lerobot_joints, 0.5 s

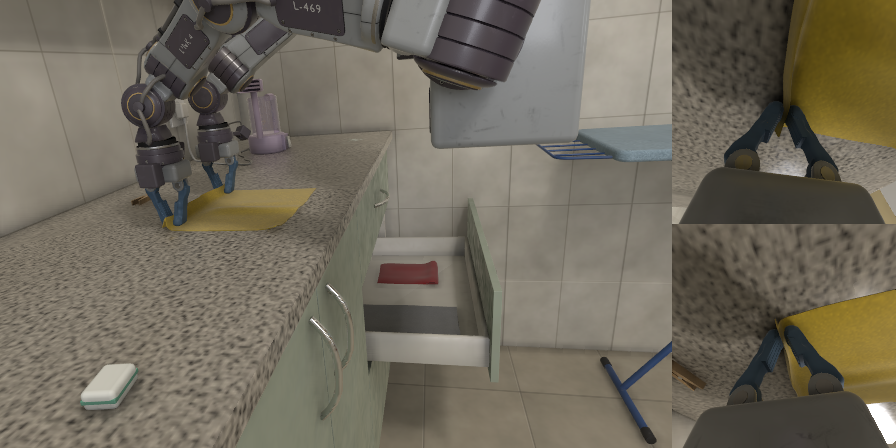R joints 120 -9 9 70 5 -49 99, 497 -124 915, 0 0 -100, -100 0 0, 3. L joints 112 -9 35 58 45 -47 -104, 493 67 915, 1 0 -100, -100 1 -1, 3. Torso joints 471. Base. Camera 72 664 1115, 23 -92 -33, -97 -21 -9
{"right_j1.pos": 120.2, "right_j2.pos": -9.5, "right_j3.pos": 9.0, "right_j4.pos": 70.3, "right_j5.pos": 4.9, "right_j6.pos": -49.3, "right_j7.pos": 98.7, "right_grip.pos": 4, "left_j1.pos": 111.7, "left_j2.pos": -9.2, "left_j3.pos": 34.9, "left_j4.pos": 57.7, "left_j5.pos": 45.2, "left_j6.pos": -47.0, "left_j7.pos": -104.5, "left_grip.pos": 4, "t1.pos": 471.4, "forward.pos": 0.0, "left.pos": 0.0, "turn_left.pos": 0.0}

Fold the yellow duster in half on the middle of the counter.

{"right_j1.pos": 144.3, "right_j2.pos": -7.5, "right_j3.pos": 14.7, "right_j4.pos": 102.2, "right_j5.pos": 6.0, "right_j6.pos": -34.2, "right_j7.pos": 102.2, "right_grip.pos": 7, "left_j1.pos": 127.5, "left_j2.pos": 4.7, "left_j3.pos": 51.5, "left_j4.pos": 92.5, "left_j5.pos": 53.4, "left_j6.pos": -28.6, "left_j7.pos": -93.4, "left_grip.pos": 0, "t1.pos": 471.6, "forward.pos": 0.0, "left.pos": 0.0, "turn_left.pos": 0.0}
